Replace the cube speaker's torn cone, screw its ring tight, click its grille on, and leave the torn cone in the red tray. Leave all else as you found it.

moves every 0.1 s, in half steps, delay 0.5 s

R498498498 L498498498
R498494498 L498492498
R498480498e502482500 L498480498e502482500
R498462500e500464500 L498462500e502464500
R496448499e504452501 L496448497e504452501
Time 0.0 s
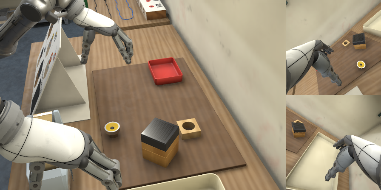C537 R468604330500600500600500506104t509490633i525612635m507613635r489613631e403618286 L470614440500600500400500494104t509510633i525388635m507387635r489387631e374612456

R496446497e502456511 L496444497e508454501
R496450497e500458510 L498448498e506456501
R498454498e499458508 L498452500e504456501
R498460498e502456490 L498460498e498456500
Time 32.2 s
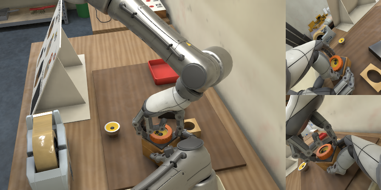C537 R508655397439550561571500570066t512510634i525591635m507592635r489592631e465593292 L506643399500600501600500495062t512489634i526410635m507410636r489456571e462548420

Rt503545489 L497500501499394497500t503461488i498523495m499522493
Rt503545489 L497498501498384499500t503460488i498522496r500500497e448506579
Rt503545489 L497498501498382499500t504459487i498523495m499522493r500500497
Rt503545489 L497498501498384499500t503462489i498521496m500520494r500500497
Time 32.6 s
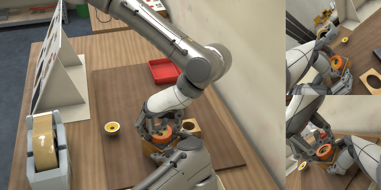C537 R508655397439550561571500571066t512510634i525591635m507592635r489592631e465593292 L506643399500600501598500520053t513483634i526414635m507414636r489456571e461549422

Rt503545489m499487498 L496498500497384496500t503465491i498519497m500518496r500500497e415502589
Rt503545489 L497500501499384497500t502471493i498516498m500515497r500499497
Rt503545489 L496500503499388497500t501476495i498512498m499512497r500499497
Rt503545489 L496500500497400496500t501482497i498510499m499509498r500499497e426508547
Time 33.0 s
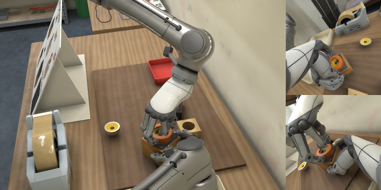C537 R508655397439550561571500571066t512510634i525591635m507592635r489592631e465594292 L506643399500600502555499584050t513482634i526416635m506417635r489456567e451550438

Rt503545489 L495500497498410495500t500486498i498508499m500508498r500499498e416546526
Rt503545489 L495500493499412497500t500487498
Rt503545489 L495500493499408497500t501482497i499510499m500509498r500498499
Rt503545489 L497500494500404496500t502473494i499513498m500513497
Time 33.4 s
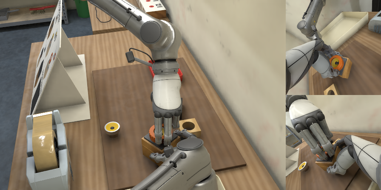C537 R508655397439550561571500571066t512510634i525591635m506592635r489592631e465594292 L506643399498600502475498597050t513483634i526416635m507417635r489456563e434549455

Rt503545489 L497500494503394495500t502468492i499515497m500515496
Rt503545489 L497500494502386496500t502468492
Rt503545489 L499500493502382496500t502470493m499514496
Rt503545489 L499500493504384497500t502471494i498514498
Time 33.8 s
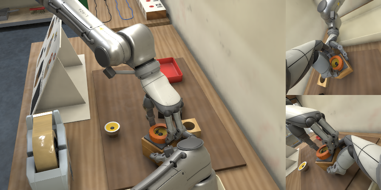C537 R508655397439550561571500571066t512510634i525591635m506592635r489592631e465593292 L506643399498600500422498562051t513484634i526416635m507417635r489454561e416563457

Rt503545489 L499498493505382498500t502472494i498513498m500512497
Rt503545489 L499498493504396500500t501474495i499512498e535544369
Rt503545489 L499498493504438500500t501475495m500511497
Rt503545489 Lt501476496i499511499m500511498
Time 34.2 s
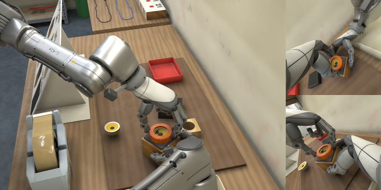C537 R508655397439550561571500571066t512510634i525591635m506592635r489592631e465593292 L506643400499600499401499489050t513484634i526417635m507418635r489453560e401589435

Rt503545489 Lt501476496
Rt503545489 Lt501476495
Rt503545489 L498498499500500500500t501476495m500511497
Rt503545489 Lt501476496i498512498
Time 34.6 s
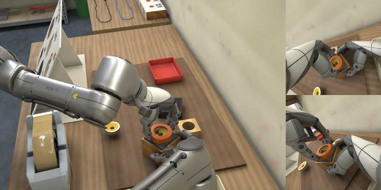C537 R508655397439550561571500571066t512510634i525591635m506592635r489592631e465593292 L505643399500600499430500428050t513484634i526417635m507417635r489453560e404599411

Rt503545489 Lt501477496
Rt503545489 Lt501477496
Rt503545489 L498498499t501476496i499512498
Rt503545489 Lt501476496
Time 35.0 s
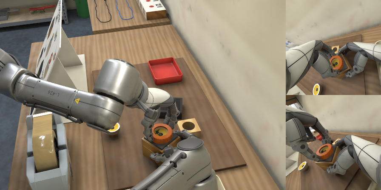C537 R508655397439550561571500571066t512510634i525591635m506592635r489592631e465593292 L505643399500600500431500427050t513483634i526416636m507417636r489453560e404599410

Rt503545489 Lt501476496
Rt503545489 Lt501476495
Rt503545489 Lt501480497i499510499m500510498
Rt503545489 L502498496t500492499i499504499m500504499
Rt503545489 L503498495500502500500t500501500i500499500m500499500
Rt503545489 L503498495500506500500
Rt503545489 L500498496500512500500
Rt502545489 L499500497500528500500t500501500i500499500m500499500
Rt502545489 L499500497500546500500t500502500i500498500m500498500
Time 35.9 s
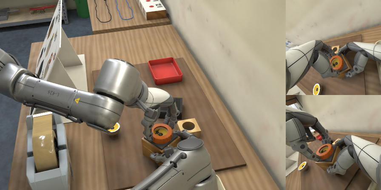C537 R508655397439550561571500571066t512510634i525591635m506592635r489592631e465593292 L505643399500600500431500427051t513484634i526416636m507417636r489453560e404599410

Rt502545489 L500500500500574500500t499505500i500494500m500494500r500501502e481468592
Rt502545489 L499498502500598500500t499507500i500492500m500490499r500503506
Rt502545489 L496498503497612501500t499506500i499492500r500503507
Rt502545489 L497496501497616501500m500496500r500502507e526398640
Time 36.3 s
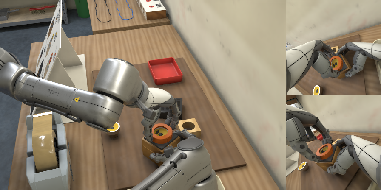C537 R508655397439550561571500571066t512510634i525591635m506592635r489592631e465593292 L506643399500600500424500435055t513486634i526414636m507414636r489453560e403599413

Rt502545489 L500496500497616501500r500500505
Rt502545489 L500496500495616502500r500500503
Rt502545489 L499496502495606502500
Rt502545489 L501494507496590503500r500500501e615362544
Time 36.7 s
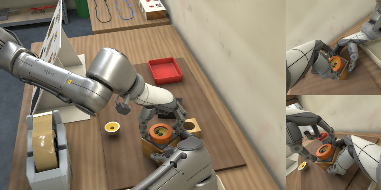C537 R508655397439550561571500570066t512510634i525591635m506592635r489592631e465593292 L506643398499600502400500494071t512492634i526406636m507405635r489456566e401589434

Rt502545489m500487498 L501494507498582504500
Rt502545489 L500494504498584504500
Rt502545489 L501494498498588504500
Rt502545489 L499494493496596503500
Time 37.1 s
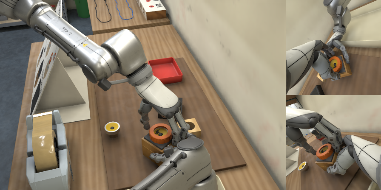C537 R508655397439550561571500570066t512510634i525591635m506592635r489592631e465593292 L505643398500600502427499568074t511494634i525404636m507404636r489456571e417562457

Rt502545489 L501494494498606504500
Rt502545489 L500496496500612504500
Rt502545489 L500494496501616503500i500501500e596500399
Rt502545489 L497496496501618503500
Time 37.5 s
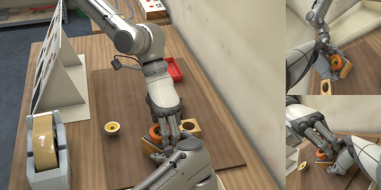C537 R508656397439550561571500571066t512510634i525591635m507592635r489592631e465594292 L505643400501600502478498598074t511494634i525404636m507404636r489456571e434548455

Rt502545489 L499496497503618504500
Rt502545489 L499496497504616505500e562494404
Rt502545489 L499494497504616502500
Rt502545489r501493500 L498496499504596502500
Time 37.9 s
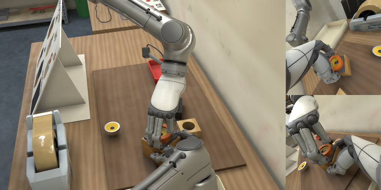C537 R508656397439550561571500570066t512510634i525591635m507592635r489592631e465594292 L506643399501600500554500584073t511494634i525404636m507404636r489456571e449550440

Rt502545489 L498498499504552502500
Rt502545489
Rt502545489r500494499
Rt502545489
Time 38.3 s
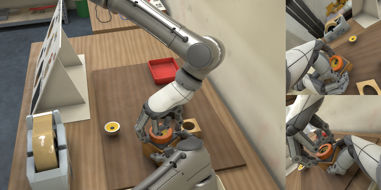C537 R508656397439550561571500571066t512510634i525591635m507592635r489592631e465594292 L506643399501600499599499517073t511494634i525405636m507404636r489456571e461548424

Rt502545489 Lt500498500i500502500m500503500
Rt502545489r500493500 L498500499501500498500t501494500i500506500m500507500
Rt502545489 L498500499501498498500t501491500i500509500m500509500
Rt502545489 L497500501500492500500t502490500i500510500m500510500
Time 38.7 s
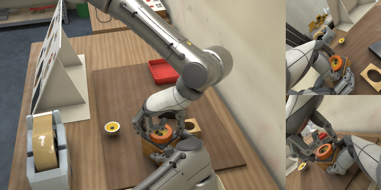C537 R508656397439550561571500570066t512510634i525591635m507592635r490592631e465594292 L506643399500600500600500494073t511494634i525405636m507404636r489456571e463548421

Rt502545489 L497498501500480500500t502491500i500505500m500505500
Rt502545489 L497498501500462500500t500497500i500499500m500501500e495498504
Rt502545489 L498498499498438499500t500495500i500504500m500504499
Rt502545489 L498498499499410497500t501479496i499512498m500512497r500500497
Rt502545489 L497498501499392497500t503464490i498520496m499520494e459510565
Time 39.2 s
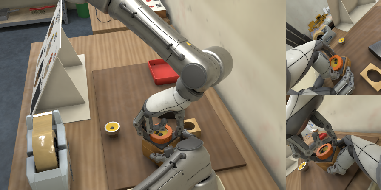C537 R508656397439550561571500570066t512510634i525591635m507592635r490592631e465594292 L506643399500600501600500495058t512487634i525412636m507412636r489456571e462548421

Rt502545489 L496498503498384499500t504459487i498522495m499521493r500500497
Rt502545489 L496498503496382498500t504458487i498523495m499522493r500500497e434508587
Rt502545489 L497498501496382498500t504461488i498521496m500520494r500500497
Rt502545489 L497498501496384498500t503465490i498519496m500518495r500500497e417498585
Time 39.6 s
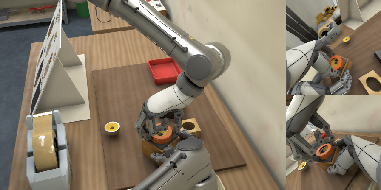C537 R508656397439550561571500570066t512510634i525591635m507592635r490592631e465594292 L506643399500600501596499529053t513483634i526414636m507415636r489456571e459549426

Rt502545489 L497498501499386497500t502470493i498516498m500515497r500499497
Rt502545489 L497500501499394497500t501477496i499512499m500511498r500499497
Rt502545489 L496500500497404496500t501481497i499511499m500510498r500499497e430506547
Rt502545489 L495500497497414496500t501484497i499510499m499509498e418544527
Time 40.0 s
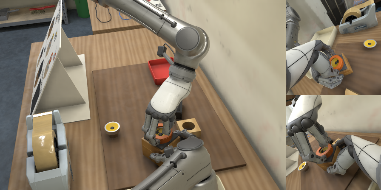C537 R508656397439550561571500571066t512510634i525591635m507592635r490592631e465593292 L506643399500600502544498590050t513482634i526416635m506417635r489456567e446549444

Rt502545489 L494500495497414496500t501485498i498509499m499508499r500499498
Rt502545489 L495500493500410496500t501481497i498510499m499510498
Rt502545489 L497500494500404496500t502474495i499513498m500512497r500499499
Rt502545489 L497500494500394496500t502471494i499514498m500513497
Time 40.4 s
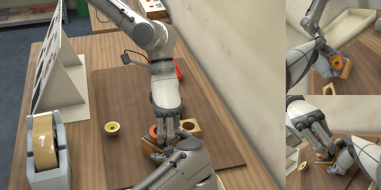C537 R508656397439550561571500571066t512510634i525591635m507592635r490592631e465594292 L506643399499600502467498594050t513483634i526416636m507416635r489455563e432548457

Rt502545489 L498498495502386496500t502470494
Rt502545489 L498498495502382496500t502472494i499513498
Rt502545489 L499500493504382497500t502473495m500512497
Rt502545489 L499498493504382497500t502474495i499512498m500511497e515572350
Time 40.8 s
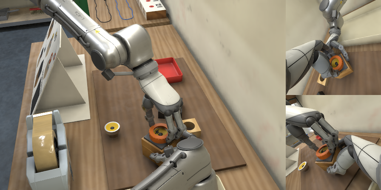C537 R508656397439550561571500571066t512510634i525591635m507592635r490592631e465594292 L506643399499600501418499557051t513484634i525416636m506417636r489454560e411569454

Rt502545489 L499498493503394499500t502475495
Rt502545489 L499498493503434499500t502476495i498511498m500510497
Rt502545489 Lt502476495
Rt502545489 Lt502475495m500511497
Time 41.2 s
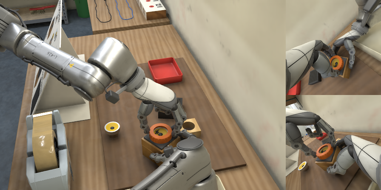C537 R508656397439550561571500571066t512510634i525591635m507592635r490592631e465593292 L505643400500600499402500480050t513484634i526417636m506417636r489454560e400593428

Rt502545489 L502498496503500499500t502474495i499514498m500513497
Rt502545489 L502498496t502472494
Rt502545489 Lt502472494
Rt502545489 L499498497500500500500t502473494
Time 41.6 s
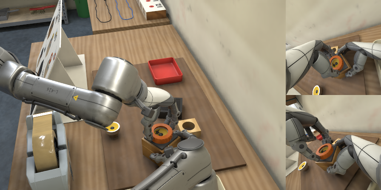C537 R508656397439550561571500571066t512510634i525591635m507592635r490592631e465593292 L505643399501600499431500428050t513483634i526416636m507417636r489454560e404599410

Rt502545489r499493500 Lt502473494
Rt503545489 Lt502473494
Rt503545489 L501498498t502473494
Rt503545489 L498498499t502473494
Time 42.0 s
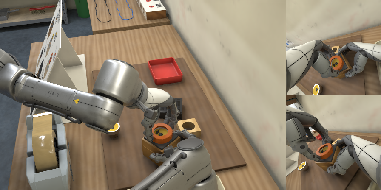C537 R508656397439550561571500570066t512510634i525591635m507592635r490592631e465593292 L505643399501600500431501428050t513483634i526416636m507417636r489454560e404599410

Rt503545489 Lt502473494
Rt503545489 Lt502473494
Rt503545489 Lt502473494m500513496
Rt502545489 Lt501476496i498513498m500512497
Rt502545489 L502498496t500489499i499506499m500506499
Rt502545489 L503498495t500500499i501500500m499500500
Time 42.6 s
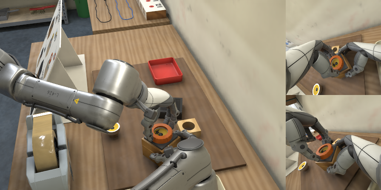C537 R508656397439550561571500571066t512510634i525591635m507592635r489592631e465593292 L505643399501600500431501427050t513483634i526416636m507417636r489454560e403599410

Rt502545489 L503498495500506500500t500500499i500499500m500499500
Rt502545489 L500498496500512500500t500500499i500499500
Rt502545489 L499498497500526500500t500500501i500499500m501499500
Rt502545489 L499498497500544500500t500501501i500498500m500498500
Rt502545489 L500498500500570500500t499505501i500495500m500495500r500501502e483470588
Rt502545489 L499498502500596500500t499507500i500492500m500491499r500502505
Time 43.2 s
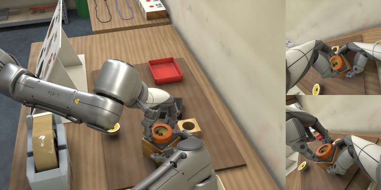C537 R508656397439550561571500570066t512510634i525591635m507592635r489592631e465593292 L505643399500600500430501428054t513485633i526415636m506415636r489454560e404599410

Rt502545489 L496498503499612502500t499507499i500492499m500491499r500501506
Rt502545489 L497498501497616501500i500496500m500495500r500501506e524400639
Rt502545489 L498498499497616501500t500502500m500499500r500501506
Rt502545489 L499496502497616501500
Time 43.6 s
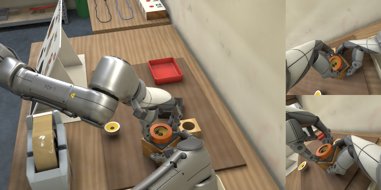C537 R508656397439550561571500570066t512510634i525591635m507592635r489592631e465593292 L506643398500600501412501453059t512487634i526412636m507412636r489454561e401596421

Rt502545489 L498496504496606503500
Rt502545489 L501494507496590503500r500500501
Rt502545489 L501494507496580503500e610384515
Rt502545489 L502494505498580504500
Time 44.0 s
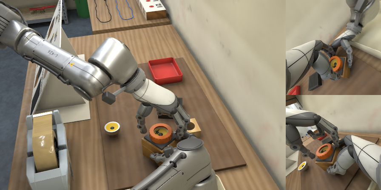C537 R508656397439550561571500570066t512510634i525591635m507592635r489592631e465593292 L505643398500600502406500533074t511494633i526404636m507404635r489456569e406578447

Rt502545489 L500494500501584503500
Rt502545489 L501492494498588504500
Rt502545489 L498494495498600504500
Rt502545489 L498496495500610504500
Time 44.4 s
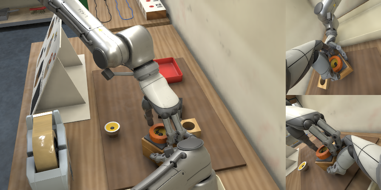C537 R508656397439550561571500571066t512510634i525591635m507592635r489592631e465593292 L505643399501600502448499585073t511494634i526405636m507404635r489456571e427550459

Rt502545489 L500496496503616504500e592502402
Rt502545489 L500496496503618504500
Rt502545489 L499496497503618504500
Rt502545489 L497498496503616504500e566494404
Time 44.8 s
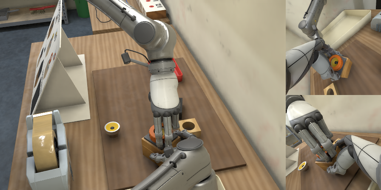C537 R508656397439550561571500570066t512510634i525591635m507592635r489592631e465594292 L506643399502600501509499600073t511494634i526405636m507404635r489456571e440548450

Rt502545489 L499496497505616503500
Rt502545489 L500496500505606503500
Rt502545489 L498496499504566502500
Rt502545489
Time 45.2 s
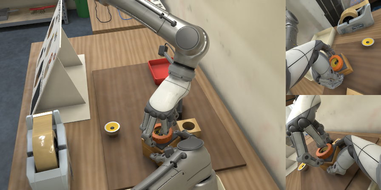C537 R508656397439550561571500570066t512510634i525591635m507592635r489592631e465593292 L506643399502600499580499560073t511494634i526405636m507404635r489456571e455549432

Rt502545489 L497498501502504501500
Rt502545489
Rt502545489
Rt502545489 Lt500498500i500501500m500502500
